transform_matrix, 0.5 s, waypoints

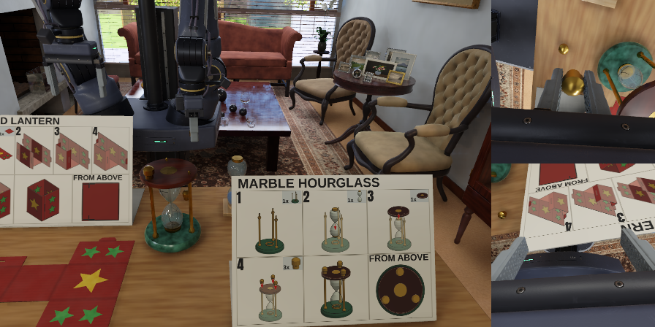R 349 -93 348, 0 0 -100, 0 -100 0, 110. L 315 189 225, -1 0 -100, 98 20 -1, 24. Base. Camera 1221 333 615, -89 0 -46, -2 100 3
right matrix: 1.000 0.000 -0.001 0.349 0.000 -1.000 -0.001 -0.093 -0.001 0.001 -1.000 0.348; gripper: 0.110
left matrix: -0.205 0.979 -0.006 0.315 0.979 0.205 -0.003 0.189 -0.001 -0.007 -1.000 0.225; gripper: 0.024
base: 0.000 0.000 0.000

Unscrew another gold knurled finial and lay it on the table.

right matrix: 1.000 -0.001 0.000 0.349 -0.001 -1.000 -0.001 -0.094 0.000 0.001 -1.000 0.348
left matrix: -0.002 1.000 -0.001 0.300 1.000 0.002 -0.001 0.188 -0.001 -0.001 -1.000 0.072; gripper: 0.000
